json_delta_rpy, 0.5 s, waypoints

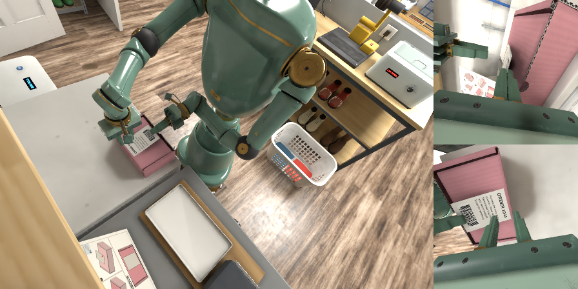R 553 -17 131, -1 0 -100, 100 0 -1, 28. L 448 -14 91, 98 1 -21, -21 -1 -98, 0. Base. Camera 672 372 785, -47 -24 -85, -72 65 22

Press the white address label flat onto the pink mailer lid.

{"right": {"position": {"x": 3.6, "y": 6.1, "z": -40.1}, "rotation": {"roll": 0.2, "pitch": -0.6, "yaw": -0.1}}, "left": {"position": {"x": 2.8, "y": -0.6, "z": -4.7}, "rotation": {"roll": 0.0, "pitch": 0.1, "yaw": 0.0}}}
